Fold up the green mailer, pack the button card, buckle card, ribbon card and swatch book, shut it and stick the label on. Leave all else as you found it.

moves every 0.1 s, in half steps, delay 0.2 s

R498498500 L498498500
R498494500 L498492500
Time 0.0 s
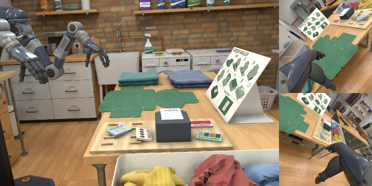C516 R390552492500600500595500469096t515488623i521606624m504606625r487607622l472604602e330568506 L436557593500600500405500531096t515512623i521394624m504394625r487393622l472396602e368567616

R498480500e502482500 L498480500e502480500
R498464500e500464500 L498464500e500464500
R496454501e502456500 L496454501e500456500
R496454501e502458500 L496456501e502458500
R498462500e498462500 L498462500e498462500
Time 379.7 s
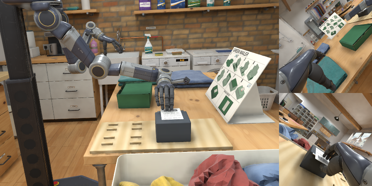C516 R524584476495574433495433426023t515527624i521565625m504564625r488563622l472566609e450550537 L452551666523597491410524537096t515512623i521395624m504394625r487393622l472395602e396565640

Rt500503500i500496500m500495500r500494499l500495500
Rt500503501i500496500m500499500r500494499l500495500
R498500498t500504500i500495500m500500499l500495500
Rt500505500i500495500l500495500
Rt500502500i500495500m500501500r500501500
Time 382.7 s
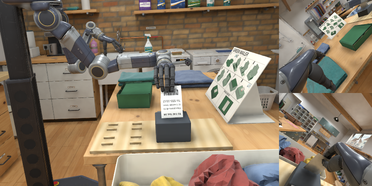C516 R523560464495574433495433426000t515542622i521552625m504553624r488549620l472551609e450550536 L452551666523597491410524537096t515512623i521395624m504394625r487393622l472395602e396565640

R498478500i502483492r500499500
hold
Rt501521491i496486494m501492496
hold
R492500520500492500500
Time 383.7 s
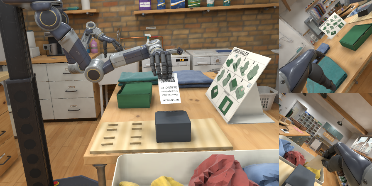C516 R521551473506574433506433426000t514542623i522551625m504553625r488547621l472550609e441556539 L453551666522597491410524537096t515512623i521395624m504394625r487393622l472395602e396565640

R474510585500464500500t506521491r500498499
R474508585500464500500m501492496
R474506585500466500500
R474506587500466500500
R474506585500464502500
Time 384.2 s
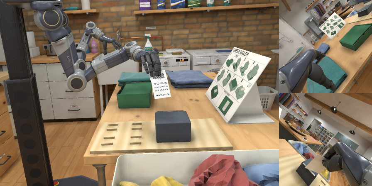C516 R514553498529574439531432433000t513542623i518551625m504553624r488545620l472550609e419565537 L452551666522597491410524537096t515512623i521395624m504394625r487393622l472395602e396565640

R474508583502464502500
R476508582502466500500
R476506584500466500500
R476506586500464500500
R476506584500464500500
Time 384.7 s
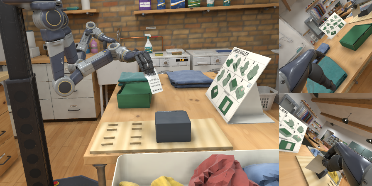C516 R508555523548574452552433447000t513542623i519551625m504553624r488545620l472550609e405568529 L452551666523597491410524537096t515512623i521395624m504394625r487393622l472395602e396565640

R476506582500464500500
R476506582500464502500
R476504582500464502500
R477502582502464500500
R477502582502464500500
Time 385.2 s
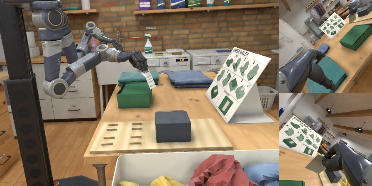C516 R502557548561574471567433469000t513542623i519551625m504553624r488545620l472550609e399568521 L452551666523597491410524537096t515512623i521395624m504394625r487393622l472395602e396565640

R477506582500464500500
R481504561500472500500
R489502529
hold
Rt506520491i501484493
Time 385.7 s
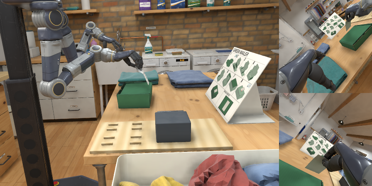C516 R496558570567574492574433492000t513542623i519551625m504553624r488545620l472550609e398568518 L452551666523597491410524537096t515512623i521395624m504394625r487393622l472395602e396565640

hold
hold
hold
R499498496
R501498496
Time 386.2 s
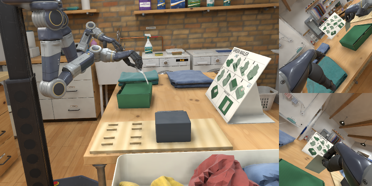C516 R496558571567574493574433492000t514542623i520551625m504553624r488545620l472550609e398568518 L452551666523597491410524537096t515512623i521395624m504394625r487393622l472395602e396565640

hold
hold
hold
R494514499508506498500
R489528498514512497500
R491528498510508498500
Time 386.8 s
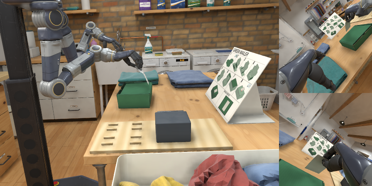C516 R497558571567574492574433492000t514542623i520551625m504553624r488545620l472550609e398568518 L452551666523597491410524537096t515512623i521395624m504394625r487393622l472395602e396565640

R496522499
R498518500
R496518501
R482520500
R465526501
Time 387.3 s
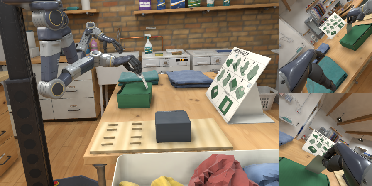C516 R495565571567574494572433483000t514542623i520551625m504553624r488545620l472550609e397568517 L452551666523597491410524537096t515512623i521395624m504394625r487393622l472395602e396565640

R462530501
R464534503
R468538502501500504500
R472540502502500508500
R480542500502500510500e504498489
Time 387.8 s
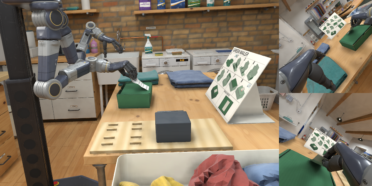C516 R488572572567574494572433483000t514542623i520551625m504553624r488545620l472550609e395567512 L452551666523597491410524537096t515512623i521395624m504394625r487393622l472395602e396565640

R485540499502500510500
R492524500
Rt506519492i499483492
R496510499498500502500
Rt506517492m501490495r501499500
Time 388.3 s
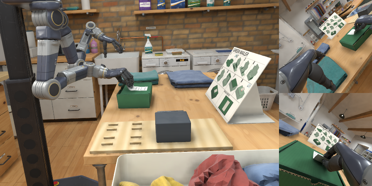C516 R483581572562578495576438482000t514543622i520552625m504554625r488545620l472550609e395566509 L452551666523597491410524537096t515512623i521395624m504394625r487393622l472395602e396565640

R498506498498500502500t503514494i497487494m500492496
R502502498498498513500t500505498i498496498m500498499r500499500
R505502497498496523500t499500500i500501500m500501500r500500499l500501500
R507504496499494527500t499498500i501502500m500502500r499502500l500503500
R508504498500492529500t499496500i500502499m500503499r500503499l500504500
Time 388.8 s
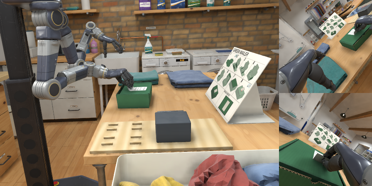C516 R483583572559581494579441484000t516543623i522553626m504554625r488546621l472550609e395567510 L452551666523597491410524537096t515512623i521395624m504394625r487393622l472395602e396565640

R508504498498492529500t499494500i500502499m500504499r500504500l500505500
R510504498498494529500t500483502i500512499m500510500r499515501l500513500
R508504498500498531500t500478504i499513500r500513501
R505508497502500532500t500475504i499508500m500506501l500507500
R504512497505500534500t501477504r501507500l500506500
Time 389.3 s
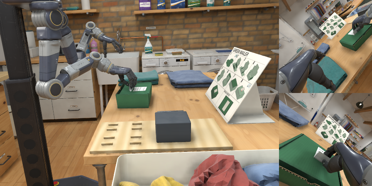C516 R484584572536593496593464490003t515542620i523560625m504561624r487554621l472558609e396568515 L452551666523597491410524537096t515512623i521395624m504394625r487393622l472395602e396565640

R505508497505500534500t501485501i499499500
R502510498503498534500t501488501
R500508498502498530500t500490501
R498506498502500518500t500493501
Rt500512499i500497500m500498500r500495501l500495500
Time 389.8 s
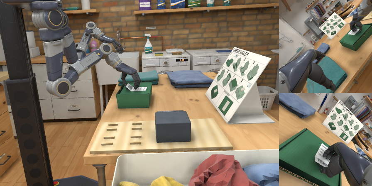C516 R485585572505600499599495489031t515520624i521567625m504567625r488567621l472569609e403568526 L453551666523597491410524537096t515512623i521395624m504394625r487393622l472395602e396565640

Rt502529493i500491497m500495498r500500501l500501500
Rt503540487i500484495m500491497l500501500
Rt498505498i500485495
Rt493467505m500497499l500501500
R498502498500500502500t493466507
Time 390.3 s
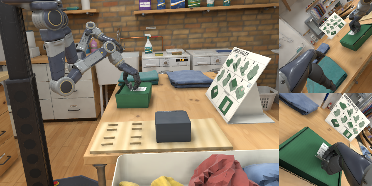C516 R485586572498600500599502489000t517543619i521556622m504560623r488566622l472569609e405568529 L452551666523597491410524537096t515512623i521395624m504394625r487393622l472395602e396565640

Rt493466503
Rt495473499r500501500
Rt495476497
Rt497479496
Rt498484495
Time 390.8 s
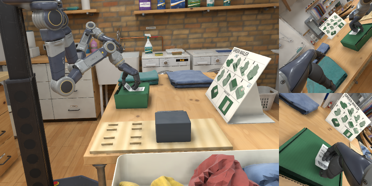C516 R485586572497600500599503489033t509505624i521549619m504556621r488565621l472569609e406568530 L452551666523597491410524537096t515512623i521395624m504394625r487393622l472395602e396565640

Rt499493497
Rt499500500
Rt500503501
hold
hold
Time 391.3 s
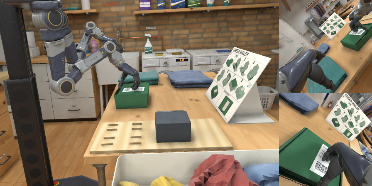C516 R484586572497600500599503489056t506482619i521549619m504557622r488565621l472569609e405568529 L452551666523597491410524537096t515512623i521395624m504394625r487393622l472395602e396565640

R502486498t509517504i500518506m500510504
R504472497501498496500t509521504
R512474500500496490500t507518502
R519482502500496488500t502512500
R515490501500498490500t501513500
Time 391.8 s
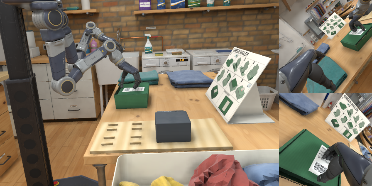C516 R485583572498600500599502490050t513499624i521563624m504565625r488567622l472569609e406568530 L452551666523597491410524537096t515512623i521395624m504394625r487393622l472395602e396565640

R504496499499498496500t500516500
Rt500515500
Rt500505500i500498500m500499500
Rt501512497i500493498m500496498
Rt500502500i500499500m500499500
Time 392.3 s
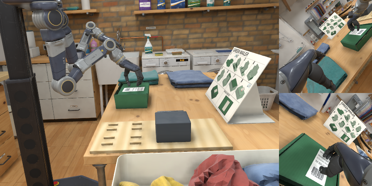C516 R488581573504600499600496492030t515521624i521566625m504567625r488567622l472569609e407568530 L452551666523597491410524537096t515512623i521395624m504394625r487393622l472395602e396565640

R500502498t501511498i500497499m500498499
R500508498t500499501i500503501m500502501
R498516498t500498501i500504501
R498520498m500502501
R500520498
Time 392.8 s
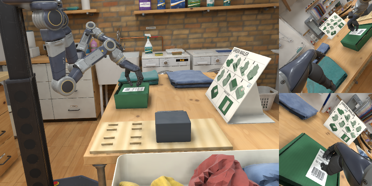C516 R488582573504600499600496492017t516531623i521563624m504565625r488567622l472569609e406568530 L452551666523597491410524537096t515512623i521395624m504394625r487393622l472395602e396565640

hold
R497506496
Rt500499500
hold
Rt500495501i500504500m500504500r500504500l500504500
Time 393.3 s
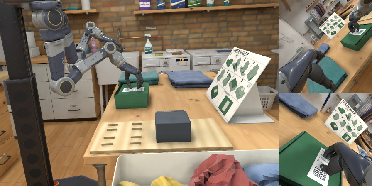C516 R488585573504600500600496492024t515528624i521567625m504566626r488567622l472569609e405568529 L452551666523597491410525537096t515512623i521395624m504394625r487393622l472395602e396565640

Rt500485501i500514500m500510500r500511500l500511500
Rt500473500i500524499m500519500r500515500l500519500
R498504498t500461498i500532497m500524500r500520501l500519498
Rt500461495i500519499m500519500r500517500l501513497
Ri500506501m500513500r500514499l500508497
Rt500501501m500511500
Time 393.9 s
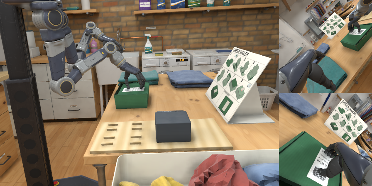C516 R489585573504600500600496492069t515505625i521592625m504585626r488584622l472590609e405568529 L452551666523597491410524537096t515512623i521395624m504394625r487393622l472395602e396565640

Rt500512504i500497501m500509500
Rt500513503
R499504496t500507501m500502500
Rt500509502i500497501m500498500
Rt500518502i500491501m500493500
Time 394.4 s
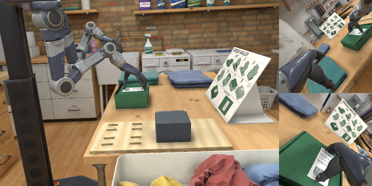C516 R488585573504600499600496492090t515493624i521597626m504600625r488598621l472597606e405568529 L452551666523597491410524537096t515512623i521395624m504394625r487393622l472395602e396565640

Rt500522502i500490501m500492500
Rt500518501r500494500l500496502
Rt500511500i500498500m500499500r500500501l500501500
R502506498t500504500i500503500m500501500r500502500
R502504498t500499500i500504499m500502500r500503500
